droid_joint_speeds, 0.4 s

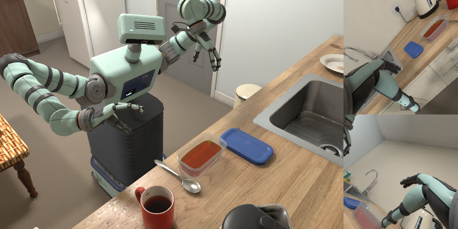R joints 52 137 -40 116 63 50 42, 558 -315 148, 63 63 -46, 42 22 88, 81, tips 13 -11 103, 20 89 104, 5 89 105. L joints 159 61 -83 100 140 -115 111, 508 66 174, -2 0 -100, -100 0 2, 81, tips 13 10 103, 18 -89 104, 3 -90 105. Torso joints 59. Camera 1048 -659 616, -56 57 -60, 71 70 0

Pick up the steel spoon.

[0.27, 0.20, -0.15, 0.08, -0.02, 0.07, 0.07, 0.00, 0.000, 0.000, 0.000, 0.000, 0.000, 0.000, 0.000, 0.000, 0.000, 0.30, 0.03, -0.11, 0.02, 0.11, -0.01, 0.03, 0.00, 0.000, 0.000, 0.000, 0.000, 0.000, 0.000, 0.000, 0.000, 0.000, -0.043]
